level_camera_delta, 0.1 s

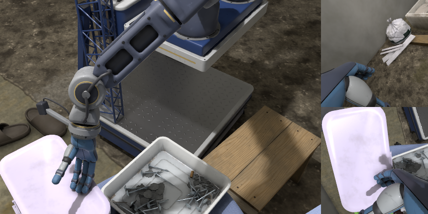R -198 657 418, -34 45 -83, 18 89 41, 81, tips 13 -11 103, 19 87 104, 4 88 106, -10 89 103. L 705 527 1016, 0 100 0, -80 0 60, 81, tips 13 10 103, 18 -89 104, 3 -89 105, -11 -90 102. Camera 1321, 0 71 70, 100 0 0

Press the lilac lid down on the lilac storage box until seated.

R502477504499500501500t500499500i499500501m501517495r499505498 L500500500500500500500
